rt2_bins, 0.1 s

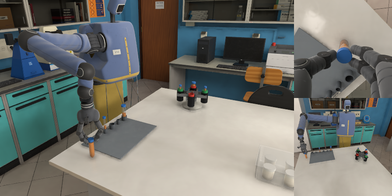R 739 -628 1020, 0 -1 -100, -58 -81 1, 25, tips 0 -24 178, 15 24 179, -15 23 179. Base. Camera 1724 -1063 1666, -71 59 -38, 65 76 -2

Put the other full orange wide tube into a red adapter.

0 128 128 128 128 128 128 242 128 135 125 128 123 126 128 123 126 128 128 128
